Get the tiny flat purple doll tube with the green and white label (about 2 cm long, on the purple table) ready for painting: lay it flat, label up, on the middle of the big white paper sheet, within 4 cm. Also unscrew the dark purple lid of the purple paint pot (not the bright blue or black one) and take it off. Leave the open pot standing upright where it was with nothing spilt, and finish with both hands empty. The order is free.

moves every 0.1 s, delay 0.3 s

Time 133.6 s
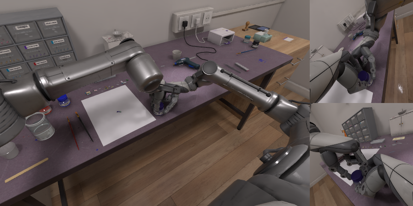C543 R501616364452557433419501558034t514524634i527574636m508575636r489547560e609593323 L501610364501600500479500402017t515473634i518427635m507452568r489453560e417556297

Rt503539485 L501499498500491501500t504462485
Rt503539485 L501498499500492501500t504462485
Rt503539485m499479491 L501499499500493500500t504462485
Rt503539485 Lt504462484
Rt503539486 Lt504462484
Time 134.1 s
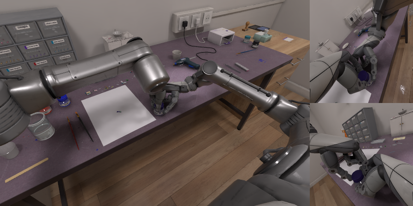C543 R501616364453557433419501558033t514525634i527573635m506575636r489547560e609594323 L501610364501600500494500400017t515472634i519427635m507452568r489453560e420554298

Rt503539486 Lt505462484
Rt503539486 Lt505462484
Rt503539486 Lt505462484
Rt503539486 Lt505462484
Rt503539486 Lt505462484
Rt503539486 Lt505462484
Rt503539486 Lt506462484
Rt503539486 Lt506462484
Rt503539486 L500499498500498500500t506462484
Rt503539486 L500499498500497500500t506462484
Rt503539486 L501499498500496500500t506462484
Rt503539486 L501499498500495500500t506462484
Rt503539485 L501499498500495500500
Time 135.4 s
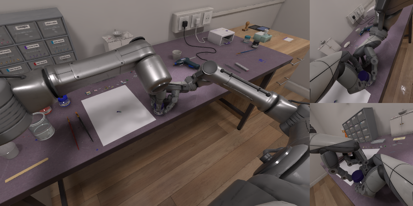C543 R501616364453557433418501558033t514525634i527573635m506575636r489547560e609594323 L501610364501600500498500400017t515472634i519427635m507452568r489453560e422553298

Rt503539485m500478490 L500498498500495500500
Rt503539485 L500498498500494500500
Rt503539486
Rt503539486 L501499498500496500500
Rt503539486
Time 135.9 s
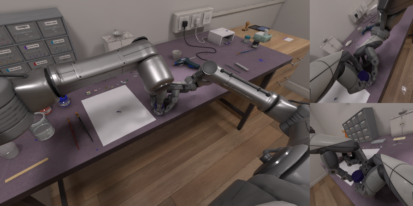C543 R501616364453557433418501558033t514525634i527573635m507575636r489547560e609594323 L501610364501600501504500400017t515472634i519427635m507452568r489453560e423553298

Rt503539485
Rt503539485
Rt503539485
Rt503539485 L500498498500497500500
Rt503539485 L500498498500496500500
Rt503539485 L500498498499496500500
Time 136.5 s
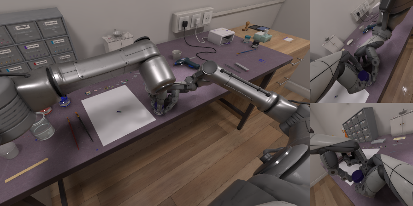C543 R501616364453557432418501558033t514525634i527573635m508575636r489547560e609594323 L501610364501600501507501400017t515472634i520427635m507452568r489453560e424553299

Rt503539486 L500498498499495500500t509462484i503536484
Rt504539486 L500498498500494500500
Rt504538486 L501499498500494500500t509462484
Rt504538486 L501499498500495500500t509462484
Rt504539486 L500499498500495500500t509462484
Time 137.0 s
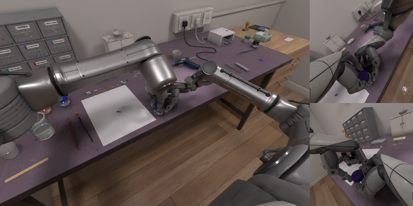C543 R501616364453557432418501558033t514525634i527573636m508575636r489547560e609594323 L501610364502600500511500401017t515472634i519427635m507452568r489453560e424552299

Rt504539486 Lt509462484
Rt504539486 Lt510462484
Rt504538486 Lt510462484
Rt504538486 Lt510462484
Rt504539486 Lt510462484
Rt504539486 L500499498499497500500t510462484
Rt504539486 L500499498499496500500t510462484
Rt504538486 L500498498500495500500t510462484
Rt504538486 L500498498500494500500t511462484
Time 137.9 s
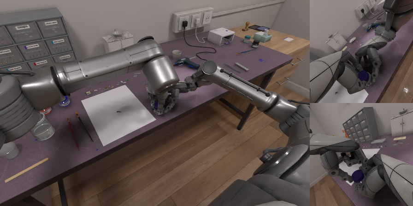C543 R501616364453557432418501557033t514525634i527573635m508576636r489547560e609594323 L501610364502600501516501401017t515472634i519427635m507452568r489453560e426552299

Rt505538486m498477489 L500499498500494500500t511462484e508495502
Rt505539486 L500499498499494500500t511462484
Rt505539486 L499498498499494500500t511462484e509489502
Rt505538486 L499499498500494500500t511462484
Rt505539486 Lt511462484i504536485e507490501
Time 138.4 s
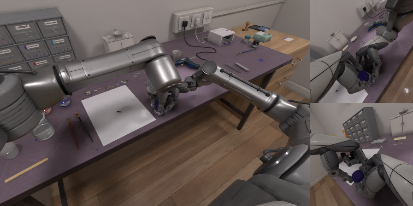C543 R501615364453557432418501557033t514525634i527573635m508575636r489547560e609594323 L501610364502600501521501402017t515472634i519427635m507452568r489453560e427551299

Rt505539486 Lt511462484
R500499500501503500500t505539486 L499499499499497500500t511462484
Rt505538486 Lt512461484
Rt505538486 Lt512462484
Rt505538486 L499499498t512462484
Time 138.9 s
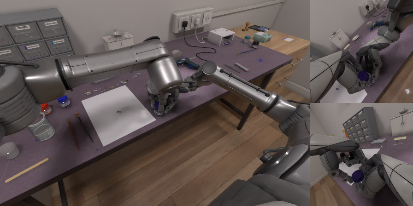C543 R501616364453557432418501557033t514525634i527573635m508576636r489547560e608594323 L501610364501600501525501403017t515472634i518427635m507452568r489453560e429547299

Rt505538486 L499499498500496500500t512462484
Rt505538486 L499499498500495500500t512461484e508493501
Rt505538486m498476489 L500499498500494500500t512461484e510491501
Rt505539486 L499499498499493500500t512461484e511491501
Rt506539486 L499499498499493500500t512462484
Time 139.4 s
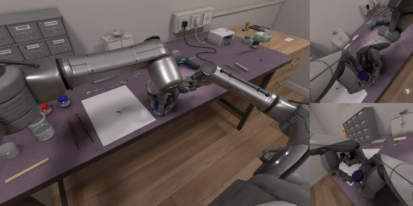C543 R501616364453557432418501557033t514525634i527573635m508575636r489547560e609594323 L501610364501600501526501403017t515472634i518427635m507452568r489453560e429547299

Rt506539486 Lt513461484e510493501
Rt506539486 L499499498500496500500t513461484
Rt506539486 Lt513461483
Rt506539486 Lt513461483
Rt506539486 Lt513461483
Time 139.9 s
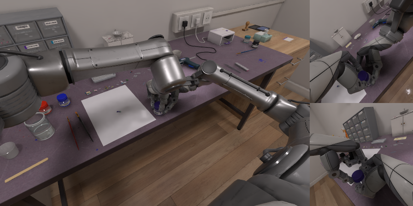C543 R501616364454557432418501557033t514525634i527573635m507575636r489547560e608594323 L501610364501600501531501405017t515472634i518426636m507452568r489453560e432542299

R501500501t506539486 Lt513461483
Rt506539486 L499499499499495500500t513462484e507497500
Rt506539486m499476488 L499499499499494500500t513462483
Rt506539486 L499499499500494500500t513462484e509493500
Rt506539486 L498499498500493500500t513462483
Rt506539486 L498498498500493500500t513462484
Rt506539486 Lt514462483
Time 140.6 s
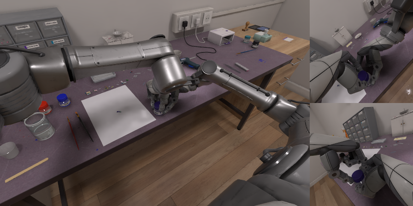C543 R501616364454557432418501557033t514525634i527573635m508575636r489547560e608594323 L501610364501600501533500406017t515472634i518426636m507452568r489453560e434540300

Lt514462483
Lt514462484
Lt513462484
Lt513462484
Lt514462484
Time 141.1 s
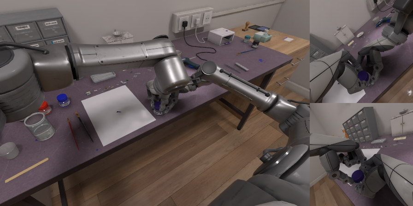C543 R500616364453557432418501557033t514525634i527572635m509575636r489547560e608594323 L501610364501600501538501407017t515471633i518426636m507452568r489453560e435538299

Lt514462484
R501499500 Lt514462484
Lt513463484
Lt514463484
Lt514462484
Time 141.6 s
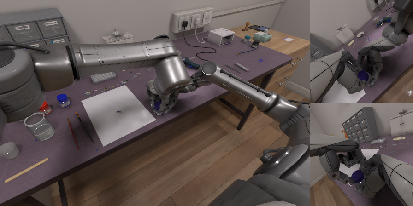C543 R500616364453557433419501558033t514524634i527572635m509574635r489547560e609594323 L501610364501600501538501408017t515471634i516426636m507452568r489453560e436538299

Lt513462484
Lt513463484
L500499499500500500500t513463484
Lt513463484
Lt514463484i507536485
Lt513463484
L500499499500500500500t513463484
Lt513463484
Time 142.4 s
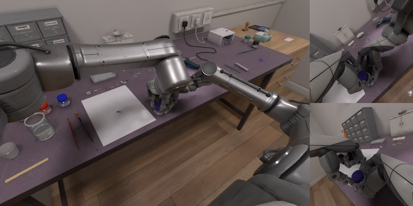C543 R500616364452557433419501559033t514524634i527572635m508574635r489547560e609593323 L502610364501600502538501408017t515471633i516426636m507452568r489453560e436538299

Lt513463484
Lt513463484
Rt509541485i496482495m497478490 L500499499500500500500t513463484
Lt513463484
Lt513463484
Lt513463484
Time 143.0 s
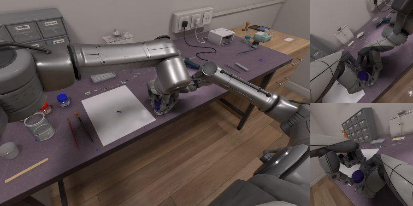C543 R501616364452557433419501559033t514524634i527572635m508574635r489547560e609594322 L502610364500600502538502407017t515471633i516426635m507452568r489453560e436538299

Lt513464486i507535486
L498499498t506482495i502518495
L496499497499500499500t500501500i500500501
L496499498499501499500i500499500
L496499498499503499500t500501500
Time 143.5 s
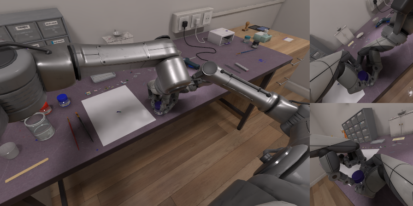C543 R501616365452557433419501559033t514524634i525572635m505574635r489547560e609594322 L502610364500600502537502407017t515471633i515426636m507452568r489453560e436538300

L497499499499504500500i500500499
L498499499499505500500t500501500i499499500
L498500499500505500500t499505500i499495500m500500501r500501501
L499500499500505500500t499509500i500491499m500501506r500502505
L498499499500506500500t499506500i500491499m500502508r500501506
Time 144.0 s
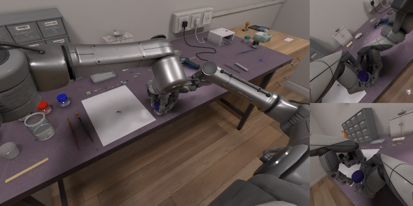C543 R500616365452557433419501559033t514524634i525572635m505574635r489547560e609594323 L501610364501600501532500405020t515474634i516424636m507452568r489453560e434538300

L498499499500508500500i500491499m500502508r500501506
L498499500500512500500t500499501i500492500m500500506r500501506
L499499500500516500500t500499500i500492500m500499504
L499499501500520499500t500499500r500501503
L499498500500523499500i500493500
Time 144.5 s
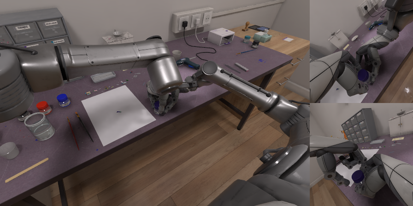C543 R501616365452557433420501559033t514524634i525572635m505574635r489547560e609594323 L501610363501600501521501402028t513481634i516420635m507454577r489455567e431538299

L499498500500524499500m500500501
L499499499500523500500i500497500
L500499499500521500500i500501500
Rt507540485 L500499499500519499500i500505500
Rt507540485 L499499499500516499500i500506500
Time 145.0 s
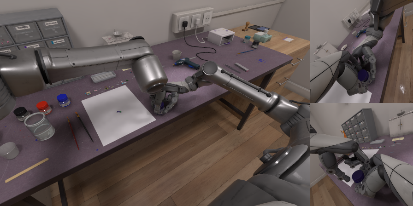C543 R501616365451557434420500559032t514524634i525572635m505574635r489547560e609594322 L501610363501600500484500401031t514480634i516412635m507453580r489457571e422540298

Rt506540485 L498499500500512499500
Rt506540485 L499499499500507500500i500503500
Rt506540485
Rt506540485
Rt506540485
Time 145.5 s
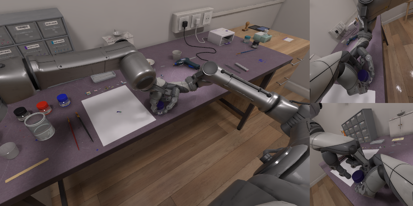C543 R501616365451557434420500559032t514524634i525572635m505574635r489547560e609594322 L501610364501600500457500410028t514480634i516418635m507453580r489457571e416545297

Rt506540485 L500499499
Rt506540485
Rt506540485 L501499500
Rt505540485 L501500501
Rt505540485 L501500501
Rt505540485
Rt505540485 L500499499
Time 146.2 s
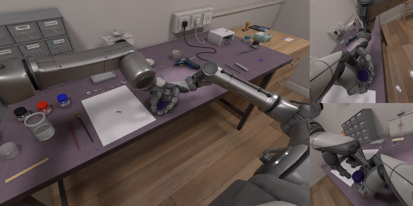C543 R501616365451557434420500559032t514524634i525572635m505574635r489547560e609594322 L501610364501600500456500410028t514480634i516419635m507453580r489457571e416545297

Rt505540485
Rt505540485
Rt505540485 Lt500501500i500499500
Rt505540485 Lt500497500i500502500
Rt505540485 Lt501496500i500504500
Rt504540485
Rt504540485 Lt501496500i500504500
Rt504540485 Li500503500
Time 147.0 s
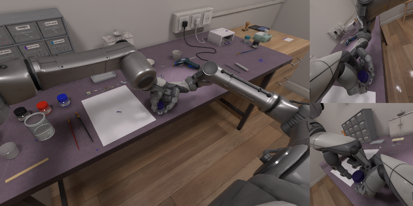C543 R501616365451557434420500559032t514524634i525572635m505574635r489547560e609594322 L502610364501600500456500410028t514480634i516419635m507453580r489457571e416546297

Rt504540485 Lt501497500i500503500
Rt504540485 Lt501497500i500499500
Rt504540485m501479491 Lt499500500i500500501
Rt504540485 Lt500496499i500505499m500500499r500500499
Rt504540485 Lt500492498i501510498m500500496r500500497
Rt503540485 Lt500489498i501511498
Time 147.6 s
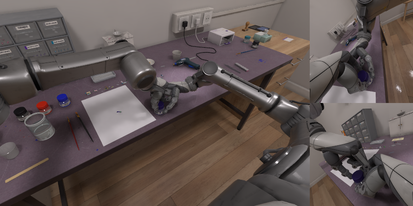C543 R501616365451557434420500559032t514524634i525572635m505574635r489547560e609594322 L502610364501600500456500410020t515474634i516423635m507453580r489457571e416546297

Rt503540485 Lt500490498m500500496r500500497
Rt503540485 Lt501489498i501510498m500500497r500500497
Rt503540485 Lt501489498i501511498m500500497r500500497
Rt503540485 Lt501489498m500500497r500500497
Rt503540485
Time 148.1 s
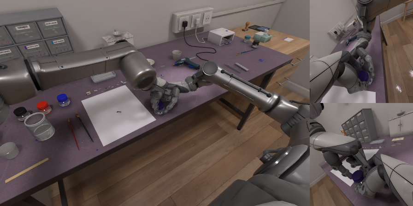C543 R501616365451557434420500559033t514524634i526572636m507574635r489547560e609594322 L502610364501600500456500410018t515473634i516425635m507453576r489457567e416546297

Rt503540485 Lt501489498m500500497r500499497
Rt503540485 Lt501489498m500500497r500499497
Rt503540485 Lt501489497m500500497
Rt503540485 Lt501489497m500499498r500499498
Rt503540485 Lt501489497m500499498r500498499
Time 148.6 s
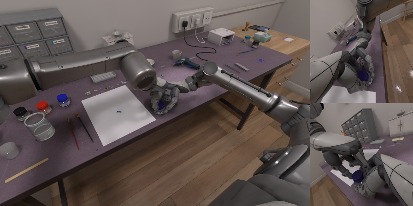C543 R501616365451557434420500559033t514524634i526572636m507574635r489547560e609594322 L502610364501600500456500410018t515473634i516425636m507453571r489456563e416546297

Rt503540485 L500499499500499500500t501490498
Rt503540485 L500499499500493500500t501490498m500499499
Rt503540485 L500499499500487500500t501489498
Rt503540485 L500499499500484500500t501489498
Rt503540485 L500499498500484500500
Rt503540485 L500499498500484500500
